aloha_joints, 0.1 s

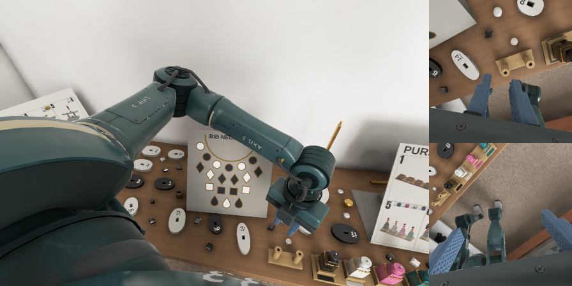R joints -21 137 35 115 -48 77 -137, 373 -242 413, 0 0 -100, 0 -100 0, 110. L joints 81 32 -101 112 -103 79 -101, 381 88 144, 0 0 -100, -5 -100 0, 26. Torso joints 448. Base. Head 42 42. Camera 92 56 623, 55 50 -67, 67 -74 0
[1.418, 0.552, -1.765, 1.947, -1.798, 1.371, -1.758, 0.24, -0.362, 2.383, 0.606, 2.014, -0.846, 1.345, -2.387, 1.00, 0.448, 0.000, 0.000, 0.000, 0.733, 0.733]

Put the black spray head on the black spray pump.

[1.405, 0.728, -1.792, 2.072, -1.843, 1.352, -1.725, 0.24, -0.362, 2.384, 0.606, 2.014, -0.846, 1.345, -2.386, 1.00, 0.448, 0.000, 0.000, 0.000, 0.732, 0.733]
